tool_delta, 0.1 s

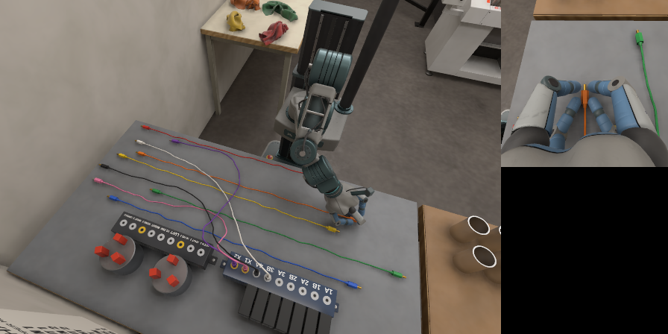R 369 779 326, 63 74 -22, -73 47 -49, 26, tips 0 -22 157, 22 0 158, 0 23 157, -22 0 157. Base. Camera 806, 2 83 56, 100 -2 0

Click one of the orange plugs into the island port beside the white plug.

R500500500500500500494t500505500i495500500m500496500r504500500 B500500500
